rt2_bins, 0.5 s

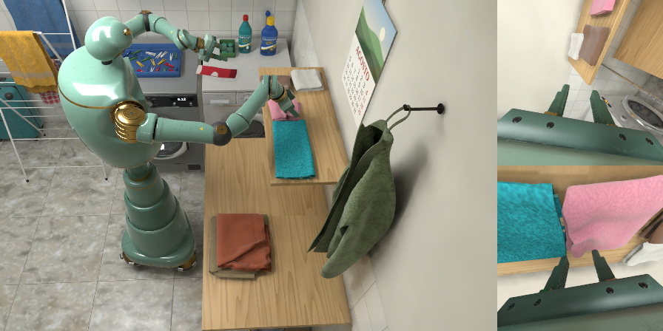R 693 -249 1308, 59 -8 -80, 13 99 0, 44. L 534 128 1381, 87 -26 -42, -42 5 -91, 40. Base. Camera 0 -1224 2450, 27 54 -80, 91 -41 3

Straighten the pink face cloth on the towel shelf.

0 80 114 161 125 114 141 116 128 128 128 128 128 128 161 128 128 128
